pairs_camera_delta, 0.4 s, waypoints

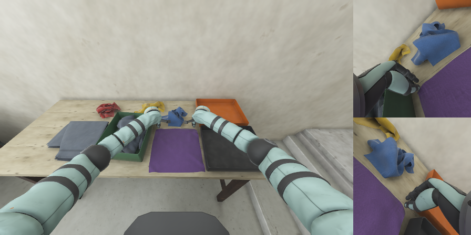R 113 52 781, 0 74 67, 0 -67 74, 3, tips 12 32 105, 18 48 107, 4 48 106. L -118 55 778, 0 74 67, 13 67 -73, 5, tips 12 -31 105, 18 -47 107, 3 -49 105. Base. Head 0 40. Camera 1429, 0 -71 -70

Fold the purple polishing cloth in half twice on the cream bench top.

R: position x=-5 y=+9 z=+6 rotation rx=+2.2 ry=+0.0 rz=-0.7 grip=+36 thumb thumb_x=+1 thumb_y=-19 thumb_z=+0 index index_x=+0 index_y=+18 index_z=-2 middle middle_x=+0 middle_y=+17 middle_z=-1 | L: position x=+8 y=+8 z=+7 rotation rx=+1.8 ry=+1.3 rz=+1.3 grip=+35 thumb thumb_x=+1 thumb_y=+17 thumb_z=+0 index index_x=-1 index_y=-18 index_z=-1 middle middle_x=+0 middle_y=-16 middle_z=+0 | base forward=+0 left=+0 turn_left=+0.0
